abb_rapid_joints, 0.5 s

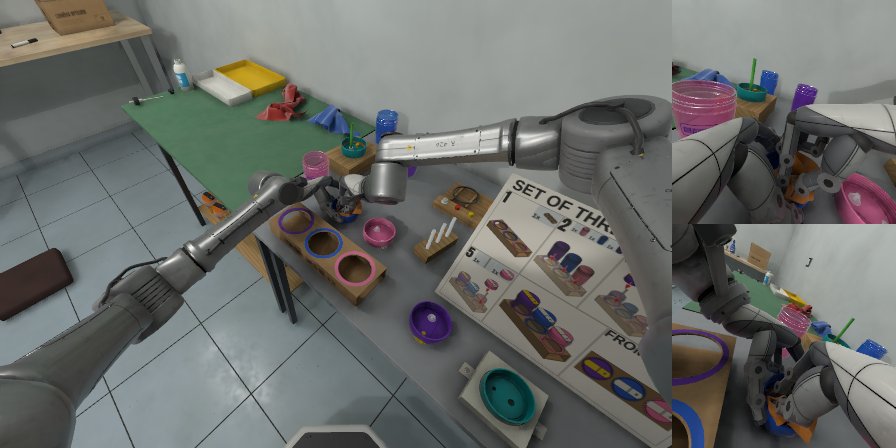R joints 81 39 -96 83 -132 33 -104, 700 -23 29, 7 20 -98, 95 28 12, 0, tips 17 40 134, 28 50 134, 6 49 134, -11 46 60. L joints 41 22 -39 81 67 -44 34, 710 -27 26, -23 -72 -66, -95 31 0, 77, tips 11 -5 134, 26 -99 135, 7 -99 135, -11 -46 60. Torso joints 731. Base. Camera 134 0 607, 66 0 -75, 0 -100 0
T_ROB_R: MoveAbsJ [81.2,39.0,-95.5,82.8,-132.0,32.7,-103.9], vmax, fine, tool0;
T_ROB_R: g_MoveTo 0.0;
T_ROB_R: Set_thumb [16.9,40.4,134.4];
T_ROB_R: Set_index [27.8,49.9,134.3];
T_ROB_R: Set_middle [6.1,49.0,134.1];
T_ROB_R: Set_ring [-11.3,46.3,59.9];
T_ROB_L: MoveAbsJ [41.1,22.5,-38.9,81.2,67.0,-44.3,34.0], vmax, fine, tool0;
T_ROB_L: g_MoveTo 77.1;
T_ROB_L: Set_thumb [11.2,-5.2,133.9];
T_ROB_L: Set_index [25.6,-98.5,135.2];
T_ROB_L: Set_middle [7.0,-98.5,135.4];
T_ROB_L: Set_ring [-11.2,-46.2,60.2];
Set_torso [730.6];
Set_base [0.0,0.0,0.0];

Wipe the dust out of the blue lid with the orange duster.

T_ROB_R: MoveAbsJ [79.9,41.4,-95.4,85.4,-134.0,32.4,-103.0], vmax, fine, tool0;
T_ROB_R: Set_thumb [19.9,70.4,121.4];
T_ROB_R: Set_index [20.6,38.2,128.8];
T_ROB_R: Set_middle [4.9,37.4,127.4];
T_ROB_R: Set_ring [-11.3,46.1,60.3];
T_ROB_L: MoveAbsJ [41.3,22.4,-38.9,81.0,67.2,-44.4,34.1], vmax, fine, tool0;
T_ROB_L: g_MoveTo 62.1;
T_ROB_L: Set_thumb [12.5,-32.2,132.1];
T_ROB_L: Set_index [25.3,-85.6,135.9];
T_ROB_L: Set_middle [6.8,-84.5,134.1];
T_ROB_L: Set_ring [-11.1,-45.7,60.3];
Set_base [0.0,-0.1,0.0];
